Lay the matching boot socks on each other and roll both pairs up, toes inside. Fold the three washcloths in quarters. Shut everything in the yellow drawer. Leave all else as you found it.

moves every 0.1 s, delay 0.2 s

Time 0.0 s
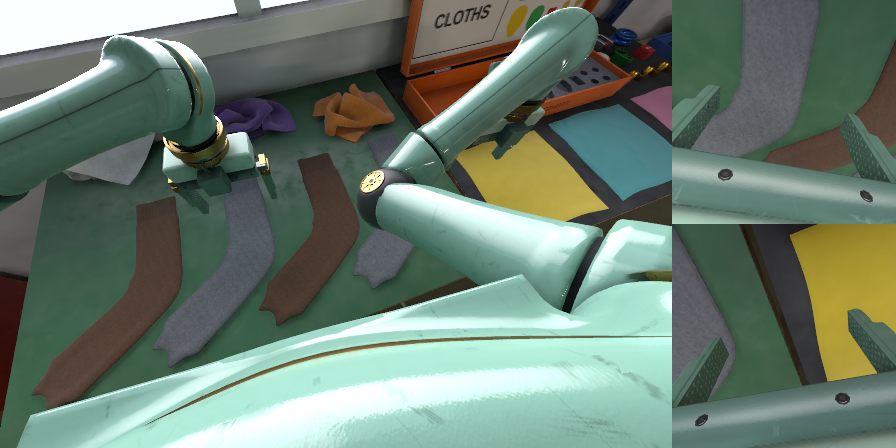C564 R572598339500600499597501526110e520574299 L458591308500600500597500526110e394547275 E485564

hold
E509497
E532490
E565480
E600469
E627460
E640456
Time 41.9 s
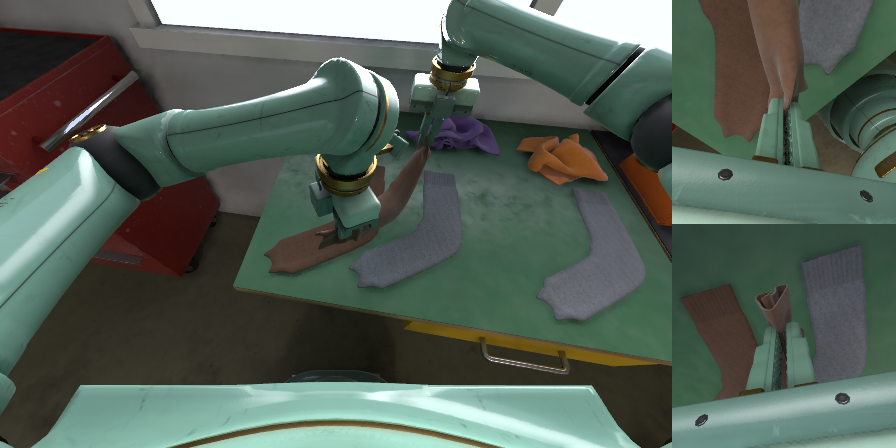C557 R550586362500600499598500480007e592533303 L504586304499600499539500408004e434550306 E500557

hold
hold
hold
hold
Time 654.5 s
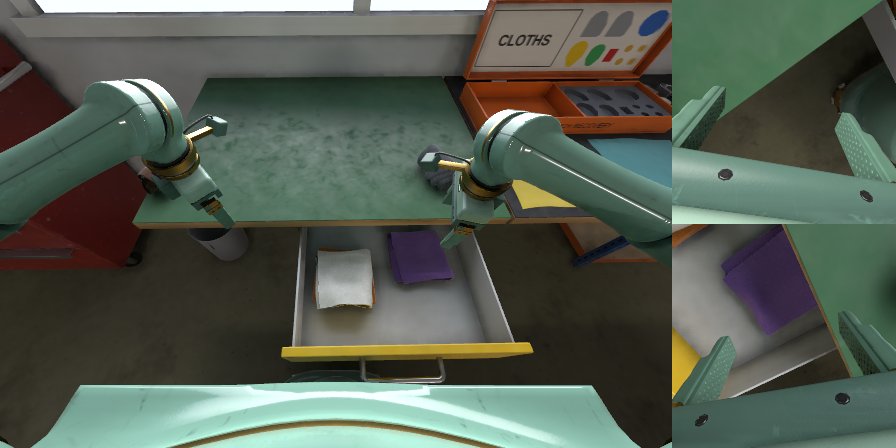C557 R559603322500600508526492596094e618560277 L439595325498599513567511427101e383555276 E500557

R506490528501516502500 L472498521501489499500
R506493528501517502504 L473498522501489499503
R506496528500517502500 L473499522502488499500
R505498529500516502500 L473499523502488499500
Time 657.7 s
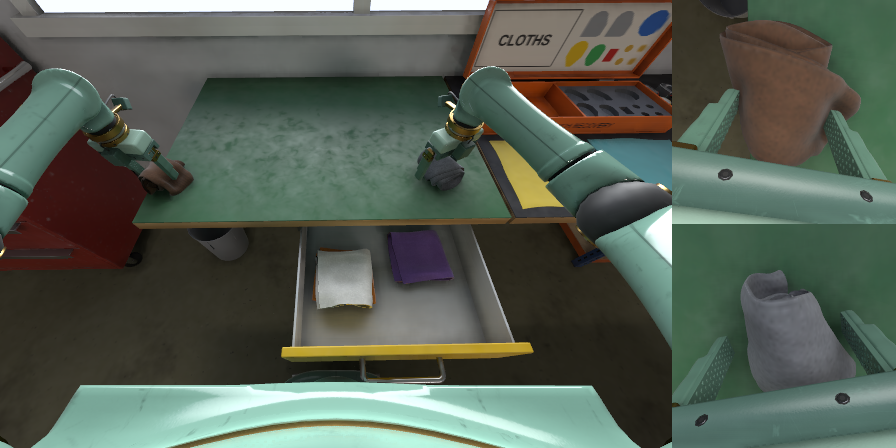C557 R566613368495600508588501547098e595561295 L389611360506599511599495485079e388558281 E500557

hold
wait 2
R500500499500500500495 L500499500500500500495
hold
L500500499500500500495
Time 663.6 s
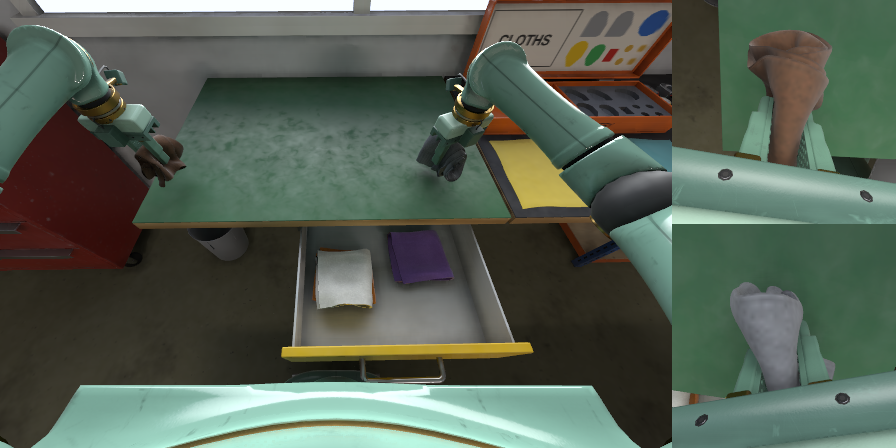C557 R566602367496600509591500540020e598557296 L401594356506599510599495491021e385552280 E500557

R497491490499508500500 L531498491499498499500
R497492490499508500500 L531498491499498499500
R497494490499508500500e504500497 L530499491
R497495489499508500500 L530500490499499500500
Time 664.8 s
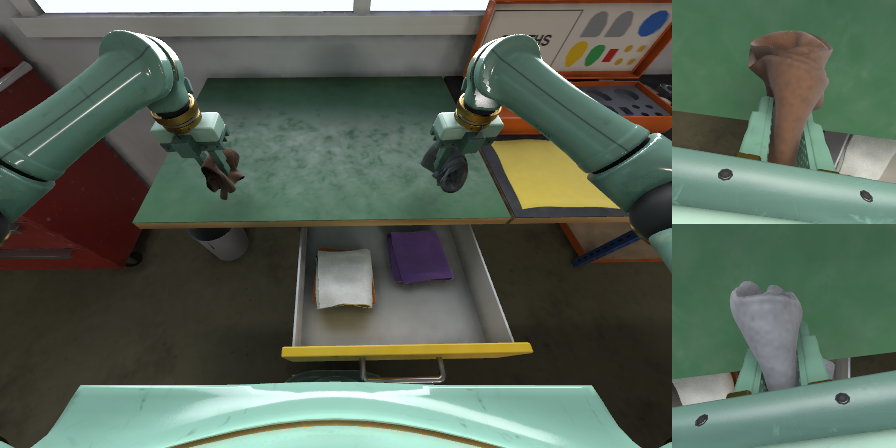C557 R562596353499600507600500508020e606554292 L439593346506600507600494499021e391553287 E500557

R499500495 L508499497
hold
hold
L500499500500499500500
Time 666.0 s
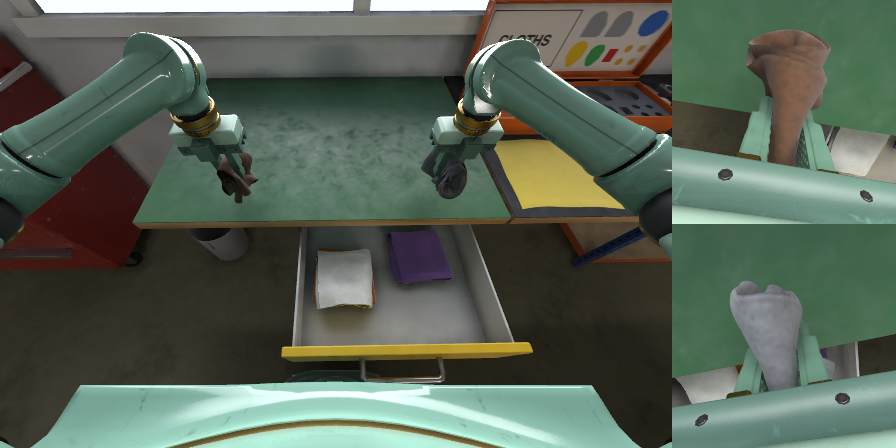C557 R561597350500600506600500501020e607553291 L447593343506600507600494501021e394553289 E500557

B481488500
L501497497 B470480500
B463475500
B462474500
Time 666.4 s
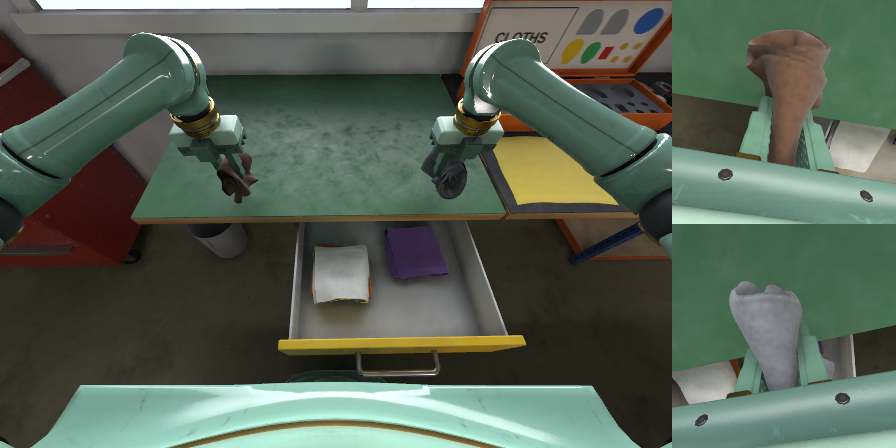C557 R561597349500600506600500501020e606553292 L447593343506600506600494501021e393552290 E500557

B466477500
B475484500
R498500501500500500500 B486491500
hold
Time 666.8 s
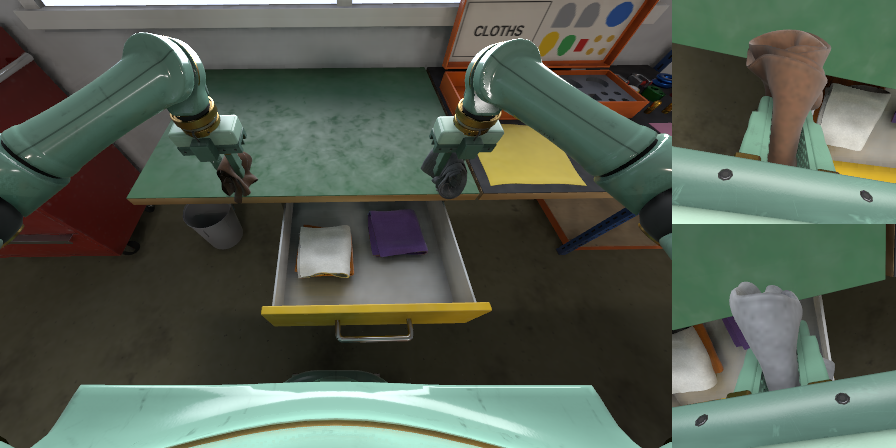C557 R561596350500600506600500501020e606553293 L446593343506600507600494501021e392553291 E500557

R499501502
hold
hold
hold
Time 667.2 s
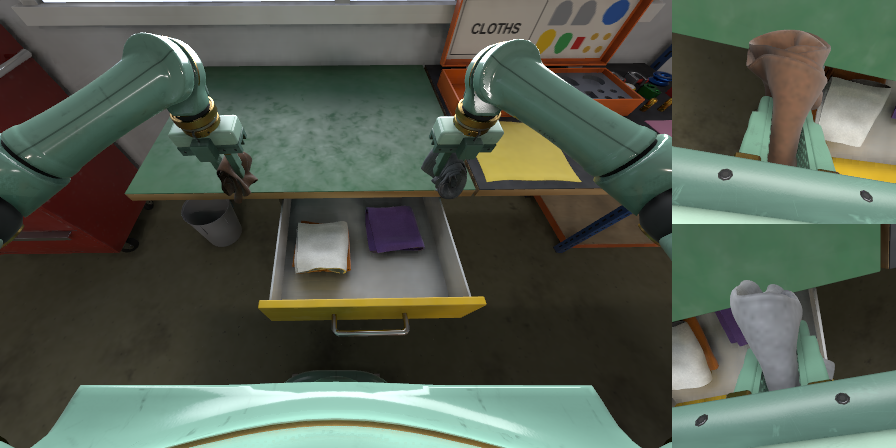C557 R561597350500600506600500501020e607553291 L446593343506600506600494501021e394552288 E500557

hold
hold
hold
hold
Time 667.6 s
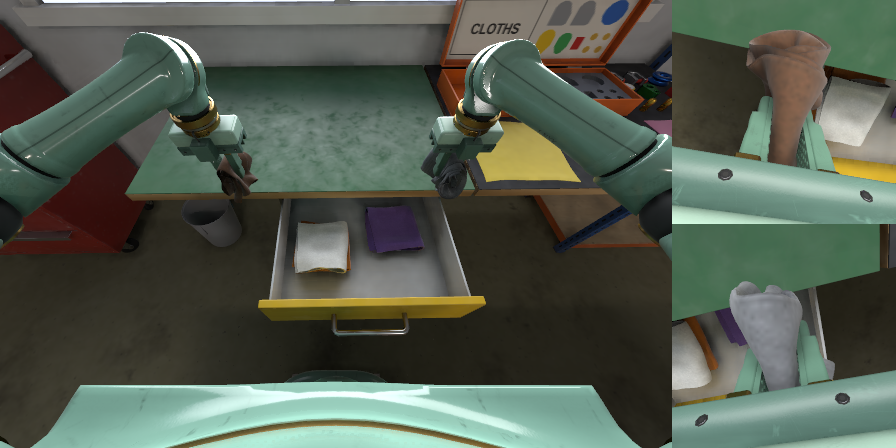C557 R561597350499600506600500501020e607553291 L446593343506600507600494501021e394553289 E500557

hold
R500499498
R500501492 L502500498
R499502484499500499500 L505501496
R499504475499500498500 L508501493
R498506469498500497500 L510502492
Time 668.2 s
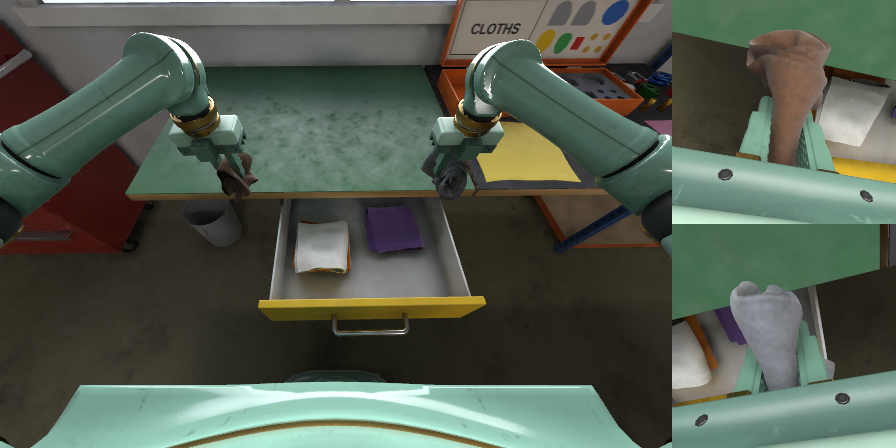C557 R561597349500600506600500501020e608553290 L447593343506600507600494501021e394553289 E500557

R499507467498500497500 L510502491
R499508467498500497500 L510502492
R499512469497501497500 L510502492
R499516472497501496500 L511502492499500500500
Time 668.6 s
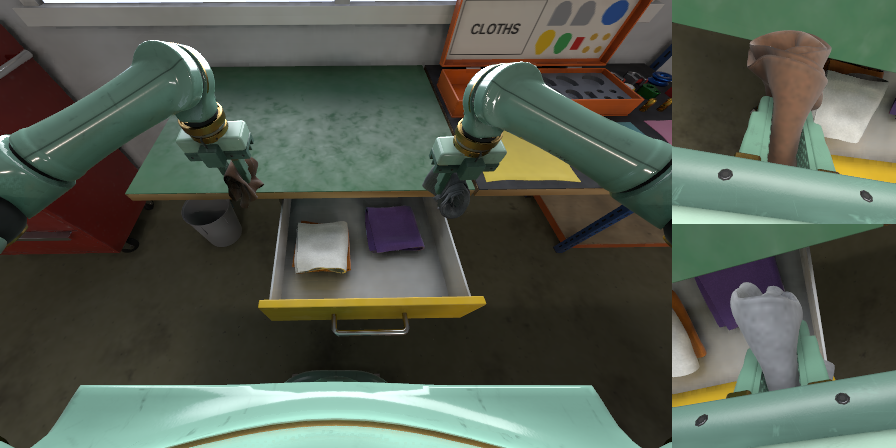C557 R560599337503600505600497501020e613553287 L450594340506600507600494501021e394553289 E500557

R499521476497500496500 L510503493
R499525478497500495500 L510502493
R499527480498501495500e497515496 L510502492
R499527480498501495500 L510502492
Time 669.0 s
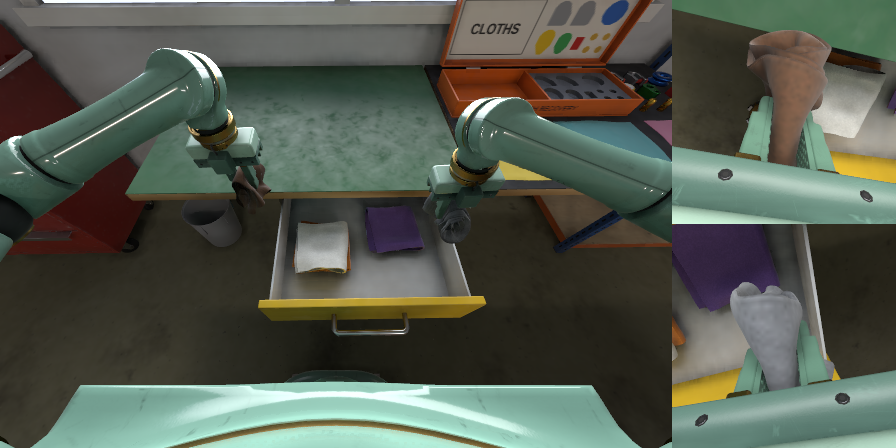C557 R560606326509600501600491501020e615555284 L455595337506600506600494501021e396553290 E500557

R499527481498500496500 L510502492
R500528482498500495500 L510502492
R500529485498501495500 L510502492
R500531487498501496500 L510503492
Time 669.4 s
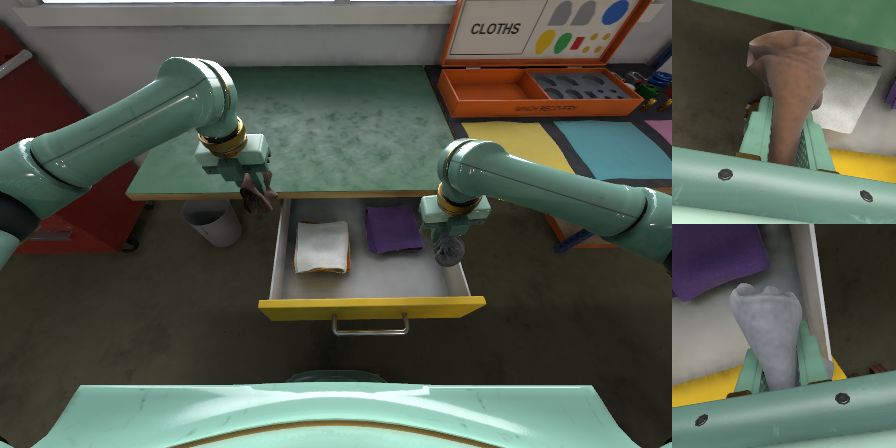C557 R560618317516599498599484501020e614561282 L459596334506600506600494500021e397554291 E500557

R500532490498500496500 L510503492
R500532492499500496500 L510503491
R501532493499500496500 L510502492
R502531493499501496500 L510502493499500500500
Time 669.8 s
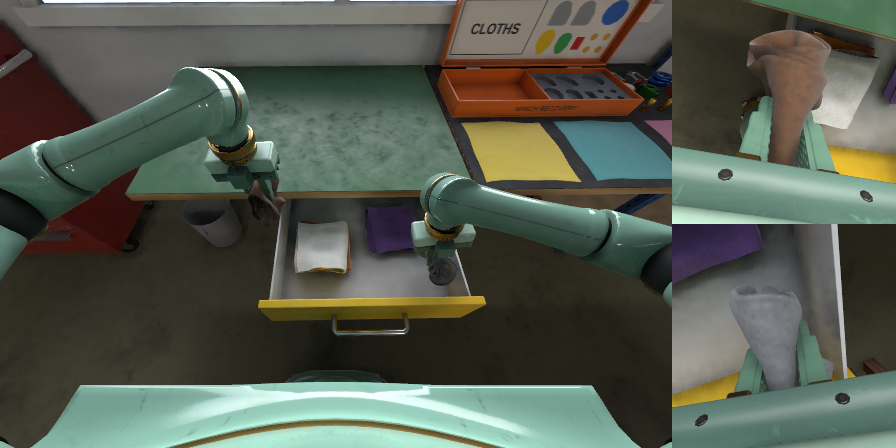C557 R560631312522597495598478501020e611567281 L463598331506600506600494501021e399555292 E500557

R502524495499501497500 L510502493
R499518496499500498500 L510503492
R495510498 L510502492
R492505499 L510502492e507505502
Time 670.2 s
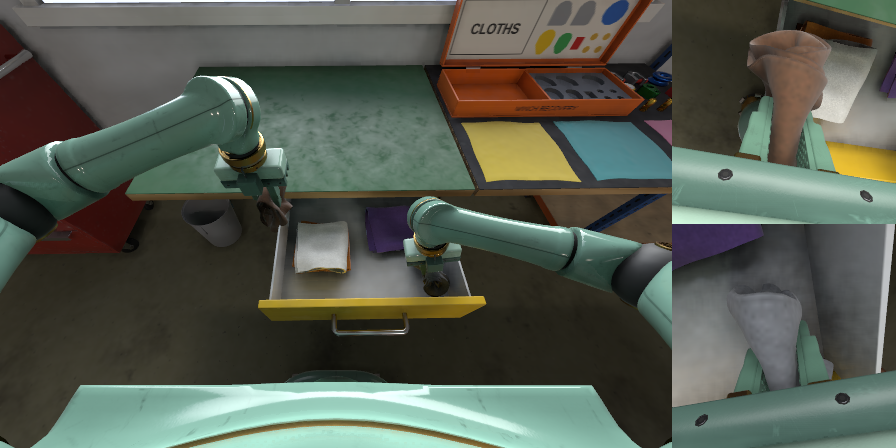C557 R561643309527596492596473500020e607573279 L468599328506600505600494500021e401555293 E500557

R489505499501500502500 L510502492
R487506499e493509498 L510503492
R486506499500500503500 L510502492
R485506499500500505500 L510502492
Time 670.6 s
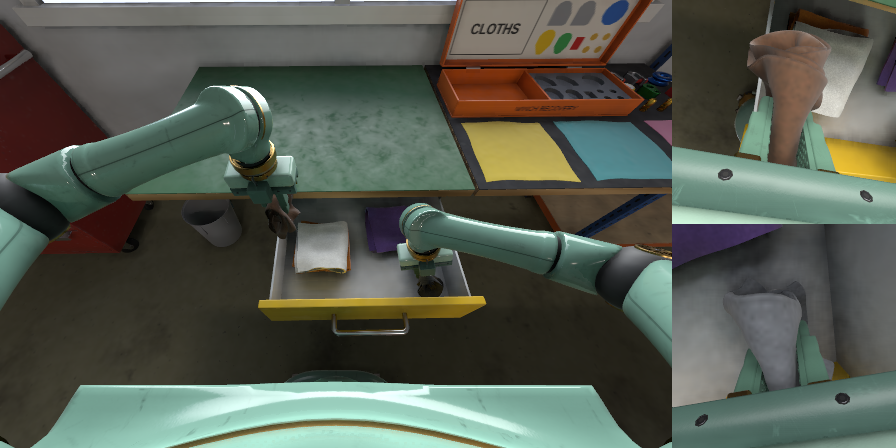C557 R558647309527596492596473501020e604576280 L472600325506600505600494500021e403557294 E500557

R489505500500500505500 L508502493
R494504500500500503500 L506501495
R498502500500500502500
R499501499
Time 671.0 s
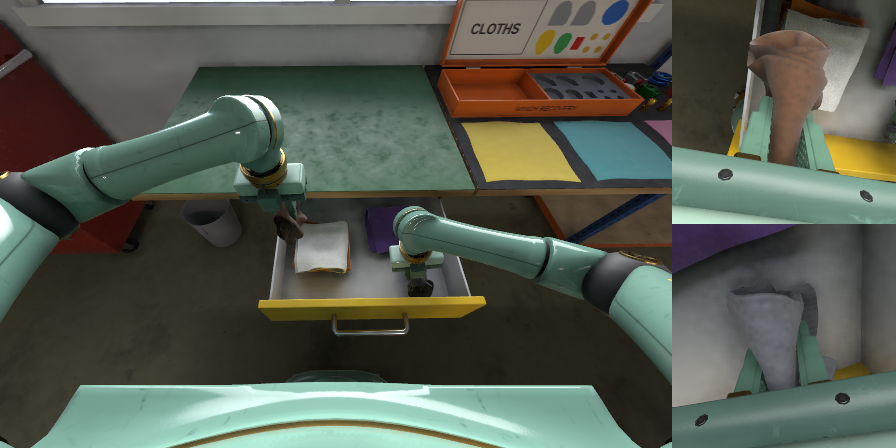C557 R552650309522597492598478501020e602579279 L476601322506600505600494500021e405557295 E500557

hold
hold
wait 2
R500500499500500501515
R500499499500500501520
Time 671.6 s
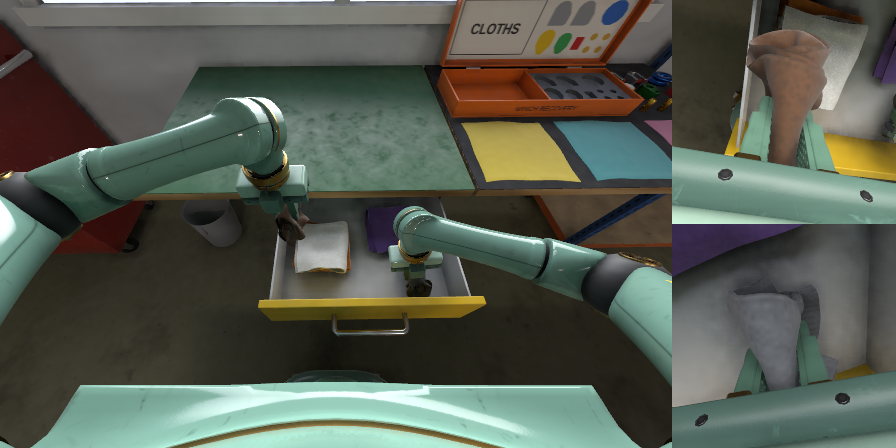C557 R551650309520598492598480501020e602579279 L477601322506600505600494500021e406558295 E500557

R500499499500500501500
R500499499501501502510
R500499499
R500498500500500502514
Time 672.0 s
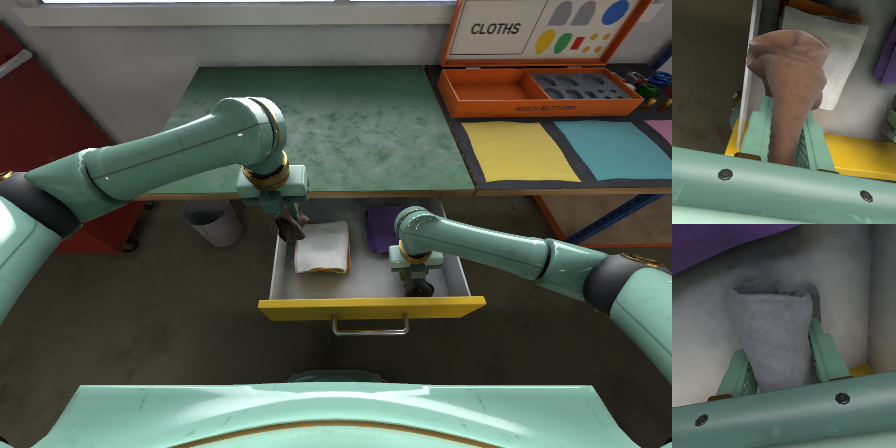C557 R551650309519598492598481501040e602579278 L476601322506600505600494500021e406558295 E500557

R500498500500500502500
R500498500500500502514
R500498499500500502500
R500498499500500503514
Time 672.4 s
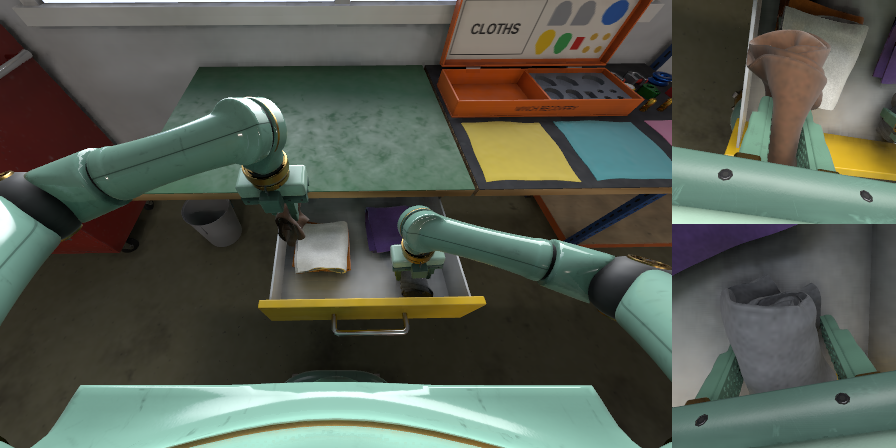C557 R551650308516598493599484500064e604579277 L476601322506600505600494500021e406557295 E500557

R500499499500500503500
R501497500500500502500
R501492501500500502500
R500486501501500502500
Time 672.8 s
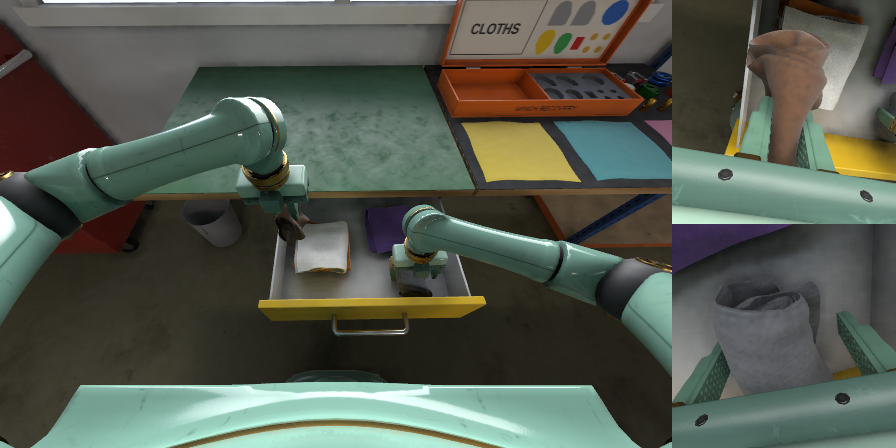C557 R551649308512599493599488501092e605578276 L476601322506600505600494500021e406558295 E500557

R500478500
R501472500501500502505
R501470501502500502500
R501471501502500502500
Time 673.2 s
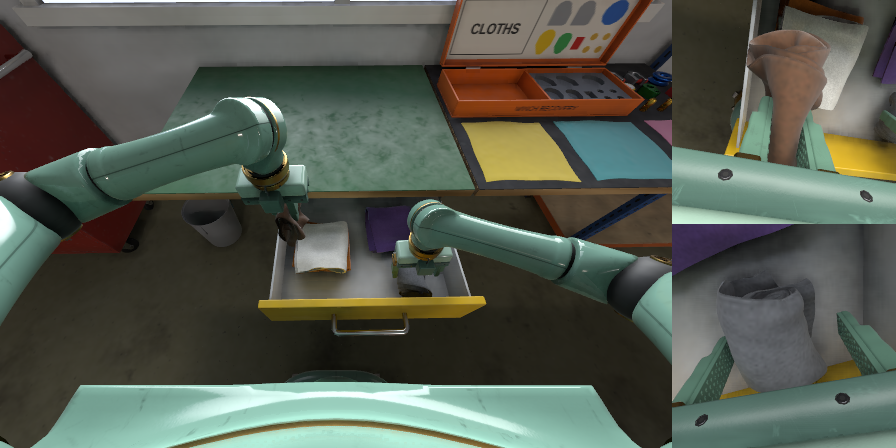C557 R551644309510599494599490501092e608576276 L476601322506600505600494500021e406558295 E500557

R500476501501500502497
R501483500
R500491500
hold
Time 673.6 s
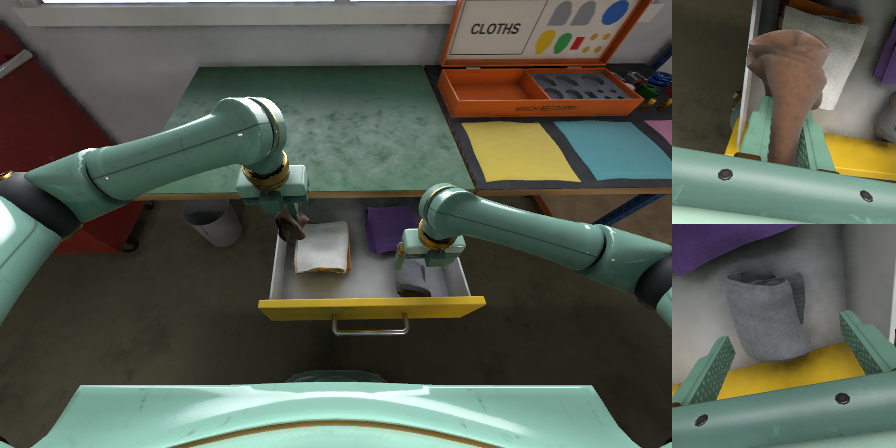C557 R552632309507600496600493500094e612570277 L476601322506600505600494500021e406558295 E500557

hold
hold
hold
hold
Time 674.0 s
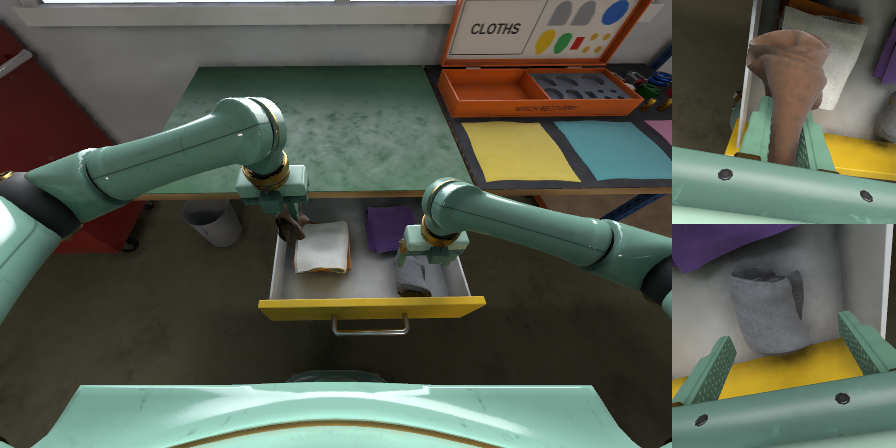C557 R552630309506600496600494500094e612569278 L476601322506600505600494500021e406558295 E500557

hold
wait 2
R501498500 L501500499
R503492502501500501500 L507503497499499501500
R506484505502500502500 L515506494
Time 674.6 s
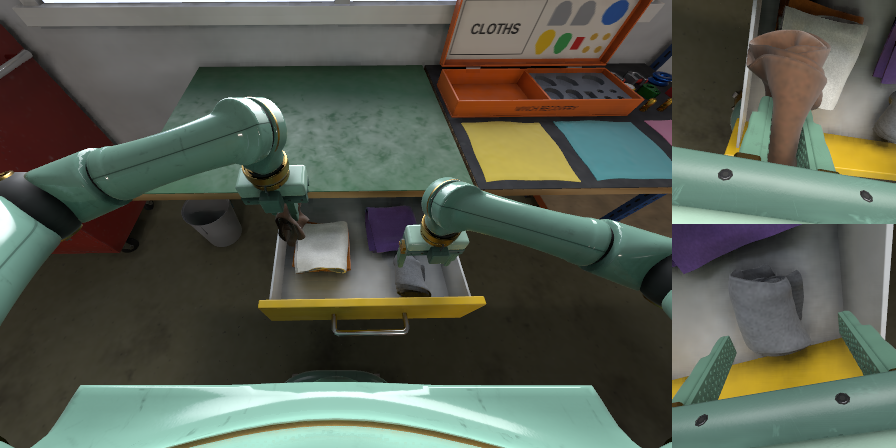C557 R552630309507600496600493500094e612569278 L476601322506600505600494500021e406558295 E500557

R509476508503500503500 L523509491499500502500
R512470510504499504500 L529512489498500502500
R516470512504499504500 L532513489498500502500e531509508
R520474511503500503503 L532513489498500502500
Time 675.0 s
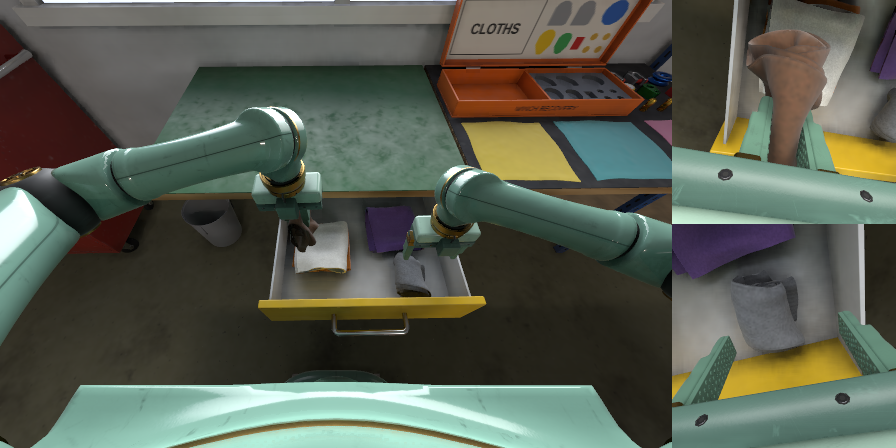C557 R555622312503600499600497500094e615565277 L484605319503600503600497501021e411558297 E500557

R526478510503500502500 L531514488
R530483509503500501497 L529515488499500501500
R534487508503500500500 L527518489498500503500
R536489508 L524521489497500504500
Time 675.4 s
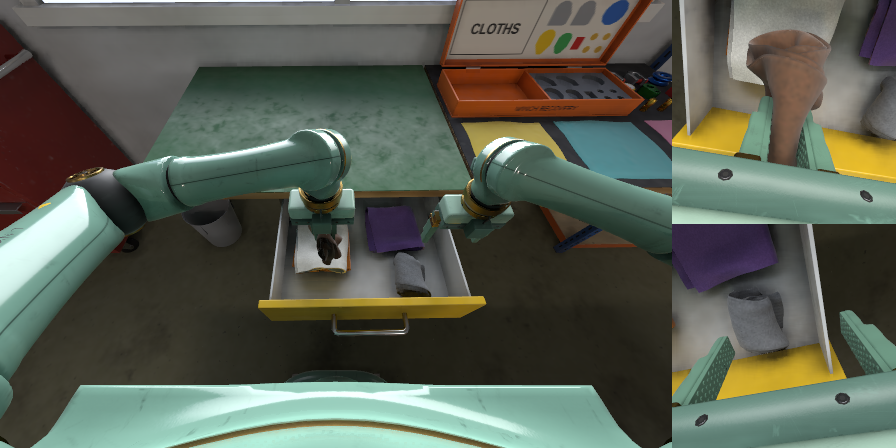C557 R564612317499600504600501501097e623558273 L497611314501600500600499501021e424561300 E500557

R537489508502500500500 L523524489497500505500e531514496
R537490508503500500500 L521527489498500505500
R536491508503500499500 L520528490498500505500
R536490509503500499500 L520528490498500505500
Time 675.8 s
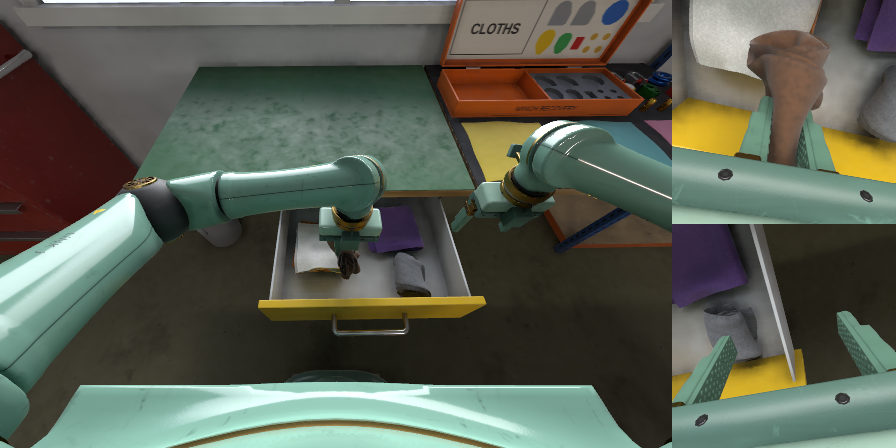C557 R579607320499600508600501501092e629552265 L507620310494600496600506501021e437566300 E500557

R535490509502500500503 L517528491498499505500
R534490507502500500500 L514530492498500505500
R527492505502500500495 L510533494499500504500
R519494503502501500500 L506533497499500503500
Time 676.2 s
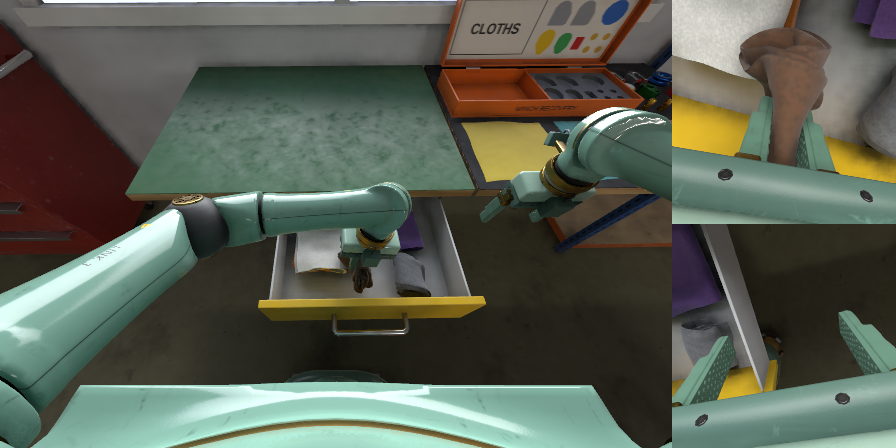C557 R594603324499599511600501501095e634547258 L515633306486599492599514501021e450571297 E500557

R510497501 L503527499500500502500
L503519500500500502500
L504511500
L506504500500500499500
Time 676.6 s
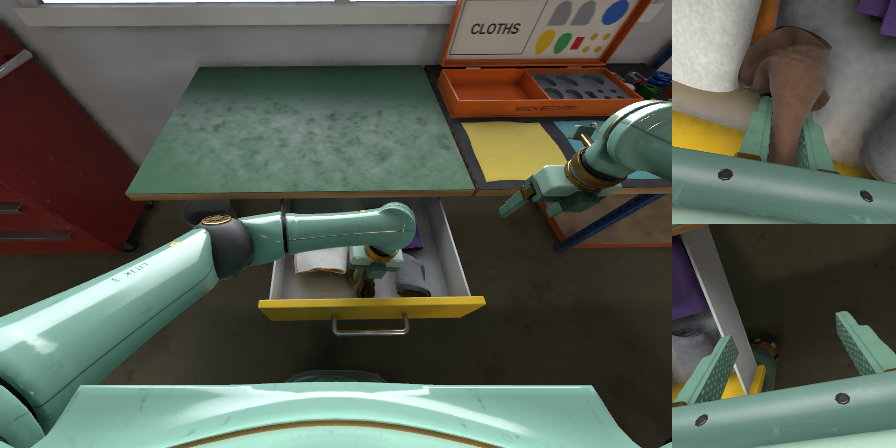C557 R601601326499599513600501501090e636544254 L517644305482598490598518501021e459576292 E500557

L509503500
R499499500 L513503499500500498500
L515503499500500498500
L515503500501500497500
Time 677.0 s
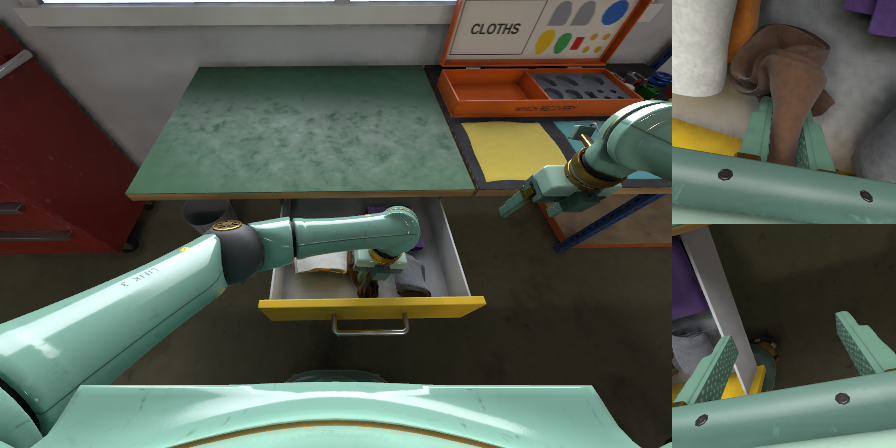C557 R601601326499599513600501501090e636544254 L521648305482598490598518501021e463577290 E500557

L515503499501500496500
L515503499500500496500
L512503500500500496500
L509502500
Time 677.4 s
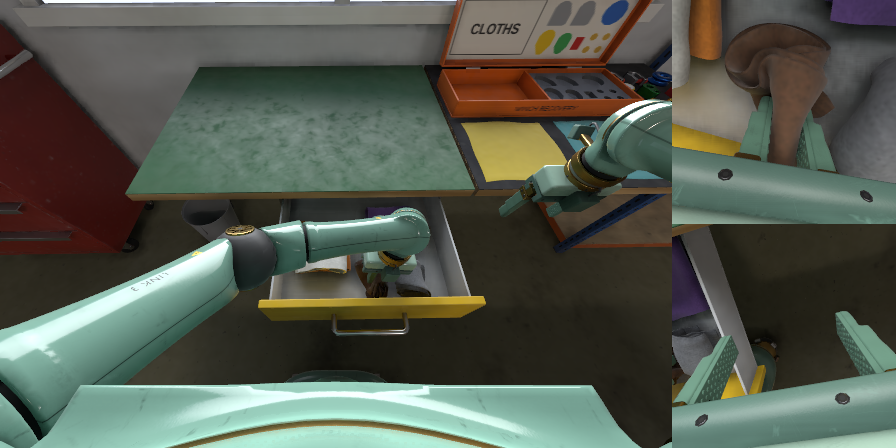C557 R601601326499599513600501501090e636544254 L527649305486599491599514501021e468577288 E500557

L504502500500500498500
hold
L500502500
hold
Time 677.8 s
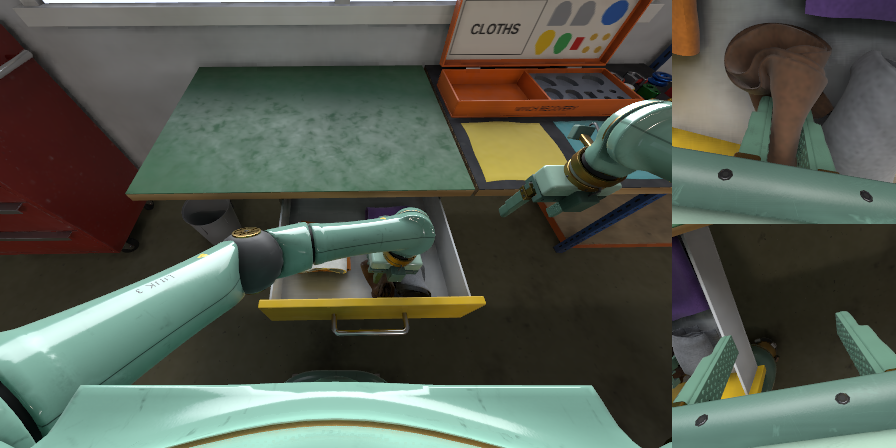C557 R601601326499599513600501501090e636544254 L530649305489599491599511500021e470577287 E500557

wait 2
L497501500500500499515
L495501500500500498518
L494502500500499498500
L494502500500499498527
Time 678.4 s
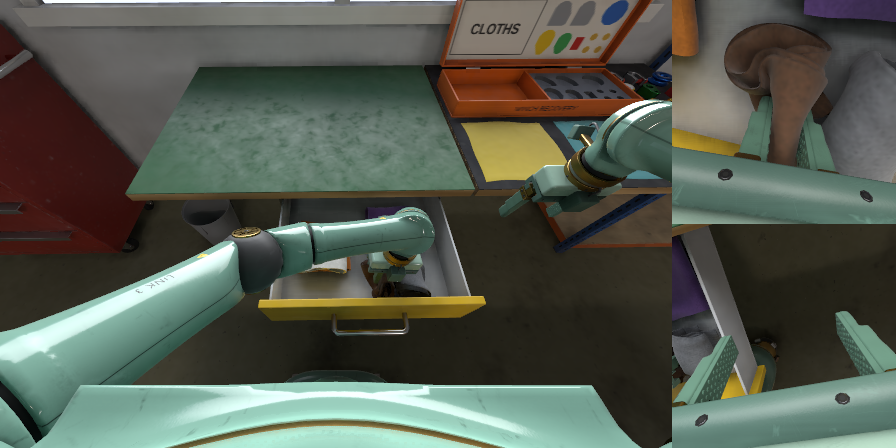C557 R601601326499599513600501501090e636544254 L530649305490599491599510500021e470577287 E500557

L494502500500500498500
L493501499500500498539
L494500499
L495499499500500498513
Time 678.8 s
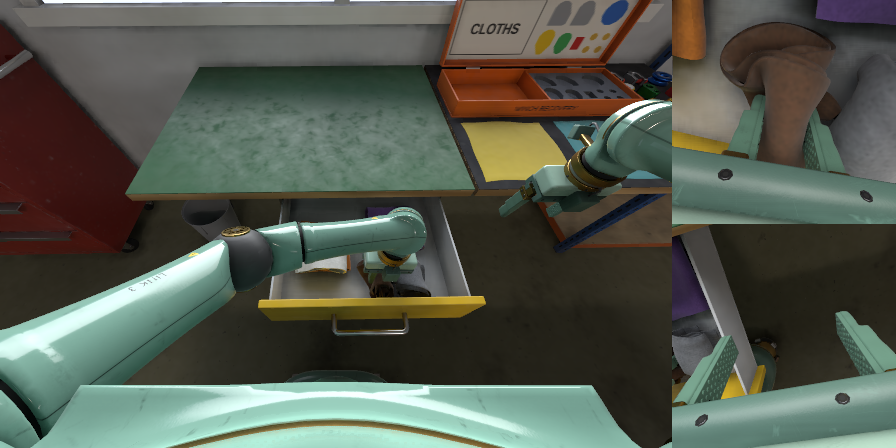C557 R601601326499599513600501501090e636544254 L528649305493599491600507501046e465578288 E500557

L494499500
L494499500500500498512
L494498500
L495498499500500499500
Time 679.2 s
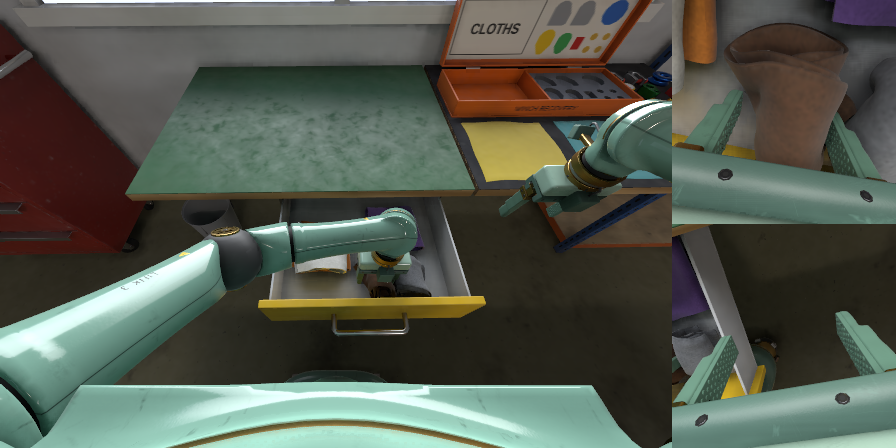C557 R601601326499599513600501501090e636544254 L526649305495599491600505501073e461580289 E500557

L497494500500500499500
L498489500
L499482500501500499500
L500478500502500499505
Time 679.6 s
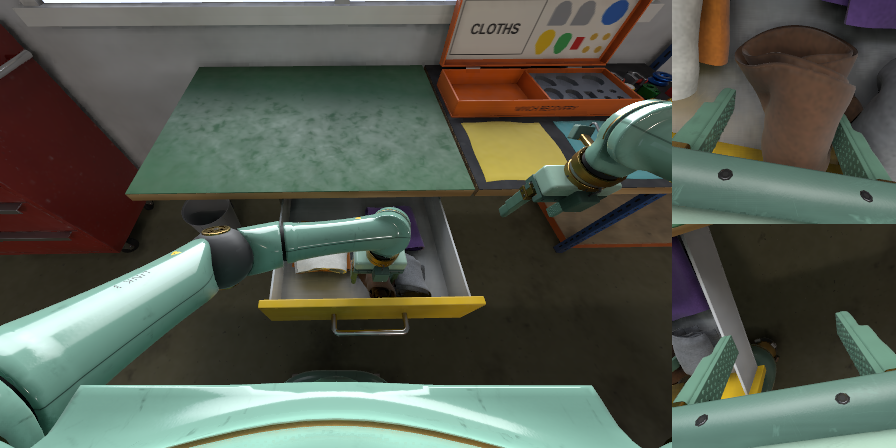C557 R601601326499599513600501501090e636544254 L524648305497600491600503501085e457580290 E500557

L499476502502500499500
L499476502501500499500
L499476502501500499500
L499477501502500499500
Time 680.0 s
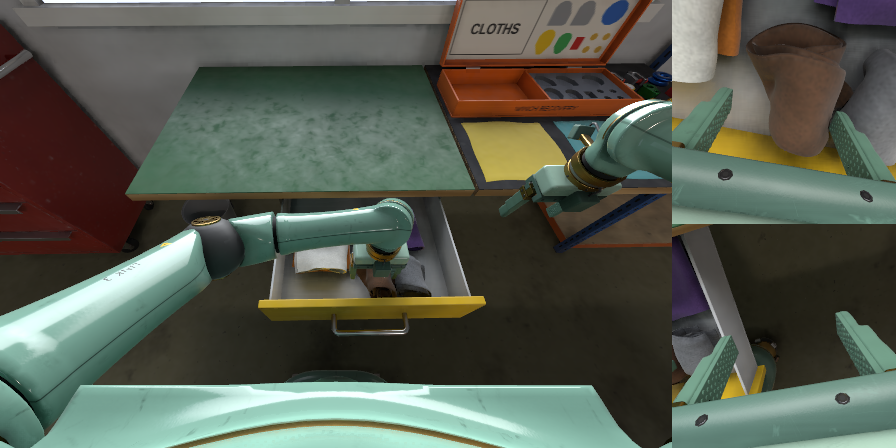C557 R601601326499599513600501501090e636544254 L524640306499600494600501501090e454577293 E500557

L500481501
L500487500501500500503
L500494500500500500500
L500498499500500500495
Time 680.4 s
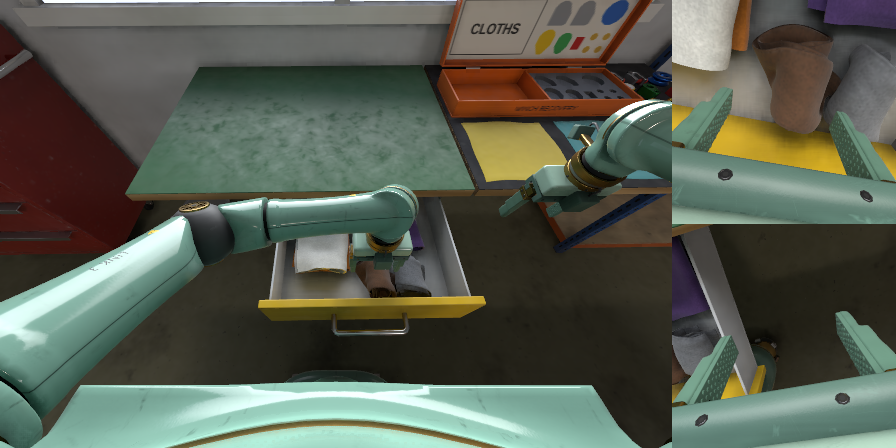C557 R601601326499599513600501501090e636544254 L524631306500600496600500501090e452573296 E500557

hold
hold
L500500500
hold
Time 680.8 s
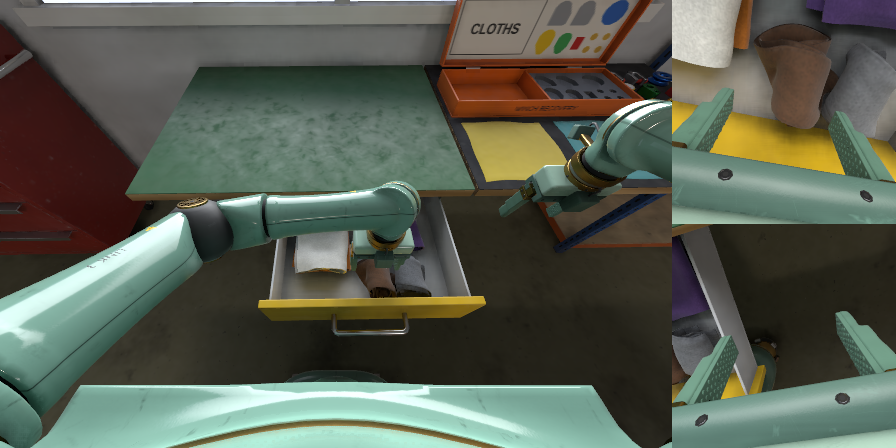C557 R601601326499599513600501501090e636544254 L524629306500600496600500501088e452572296 E500557

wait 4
L495495498500502500493
L489489496501503500481
L483484494502504500500
L480482492502505500489
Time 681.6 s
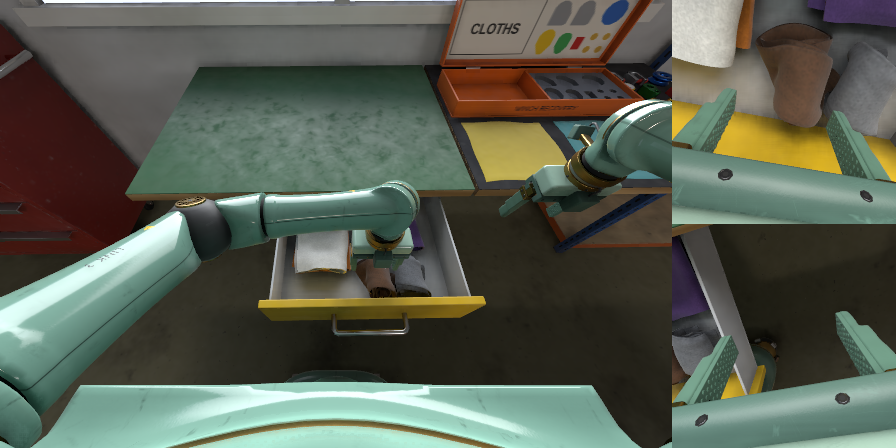C557 R601601326499599513600501501090e636544254 L522628306500600496600500499069e451572297 E500557

L477484492501506500500e477495504
L475487491501508500493
L474491490501510501500
L474493490502511501493
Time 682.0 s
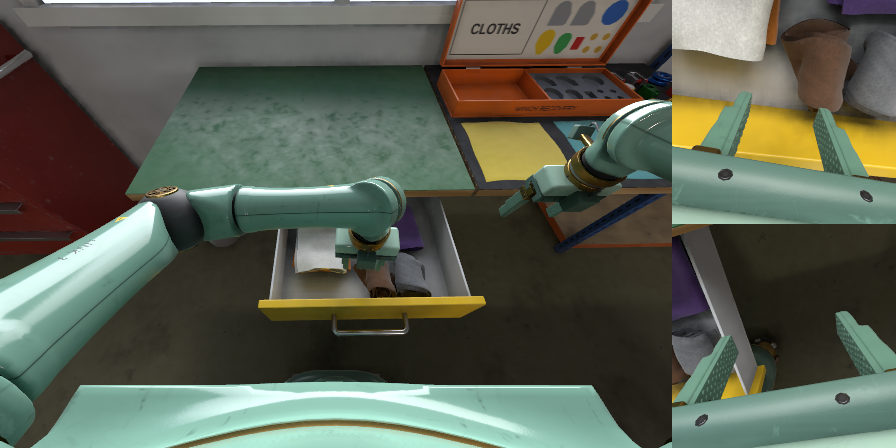C557 R601601326499599513600501501090e636544254 L514621303501600499600499492050e442569299 E500557

L474495490502511501500
L474496489501511501496
L479497491500509501500
L486499493500507500500
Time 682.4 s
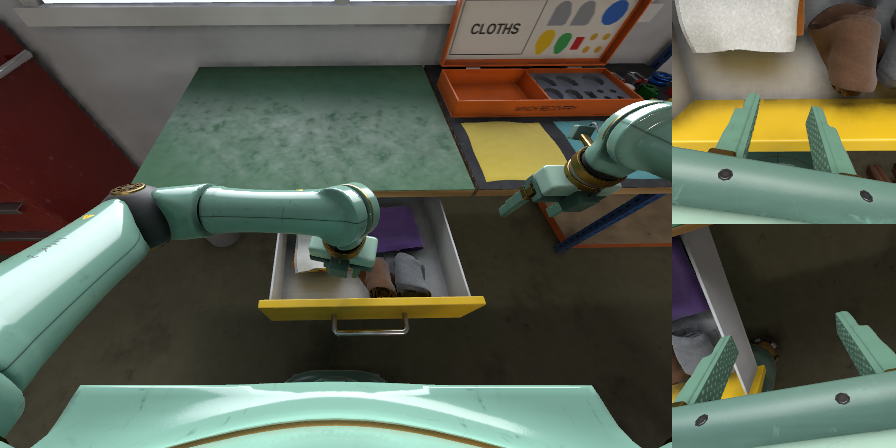C557 R601601326499599513600501501090e636544254 L503618299500600502597500476040e432568299 E500557

L493500496e493504497
Le498503498
hold
hold
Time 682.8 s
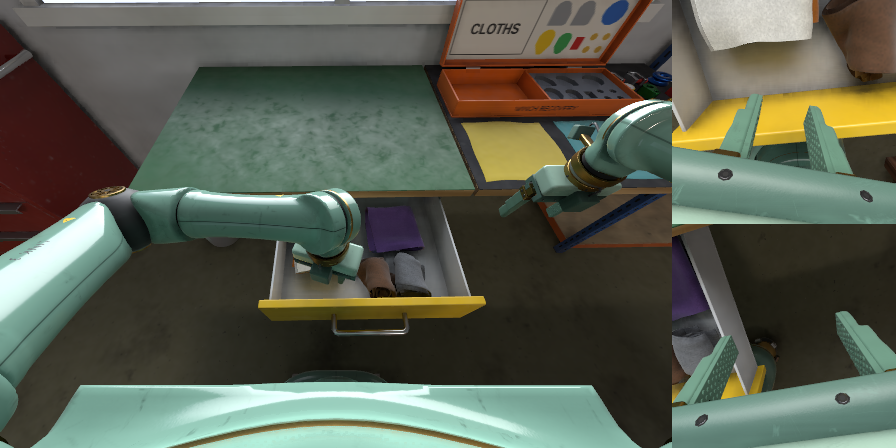C557 R601601326499599513600501501090e636544254 L498618296501600502595500468040e425568298 E500557

L497500495500504501500
L493500491500508501503
L491500487500511500500
L489501484499513500494
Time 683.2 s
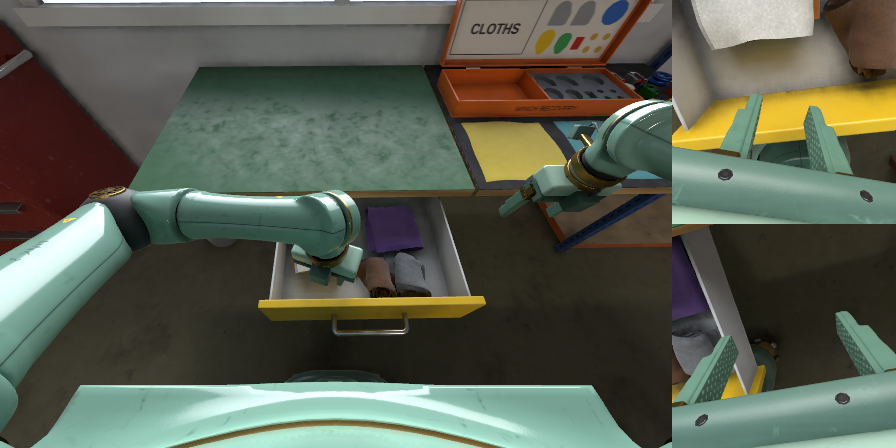C557 R601601326499599513600501501090e636544254 L497618295500600502594501465040e425568298 E500557

L489501482499515501500
L489502481499516501500
L488502481499515500500e490507493
L487502481499515500500e490508492
